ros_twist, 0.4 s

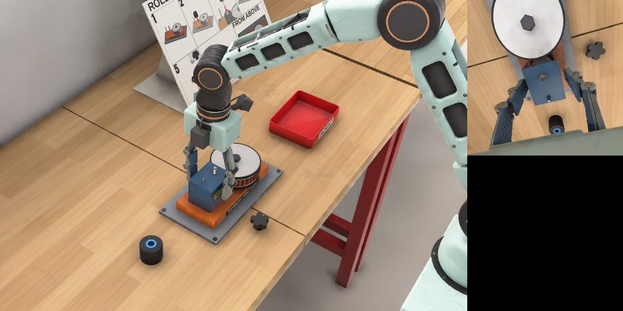R 552 85 942, 0 0 -100, -100 0 0, 76. Base. Camera 27 882 1890, 38 -64 -67, -83 -56 7

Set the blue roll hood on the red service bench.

twist: {linear: {x: -0.001, y: 0.000, z: -0.001}, angular: {x: 0.00, y: 0.00, z: 0.00}}
gripper: {position: 0.063}
cmd_vel: {linear: {x: 0.000, y: 0.000}, angular: {z: 0.000}}
